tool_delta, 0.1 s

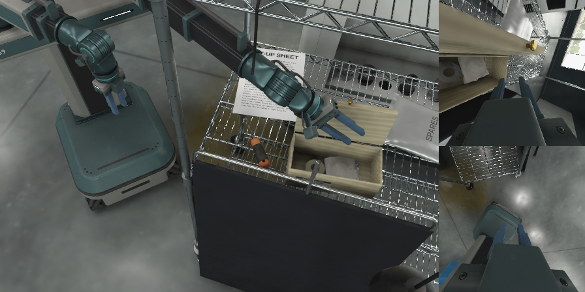R -306 930 720, 0 100 1, -56 1 -83, 24. L 321 833 548, 79 59 -15, 61 -79 11, 31. Camera 1812, -1 85 53, 100 1 0

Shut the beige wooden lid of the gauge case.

R500500500 L481516463482485498505
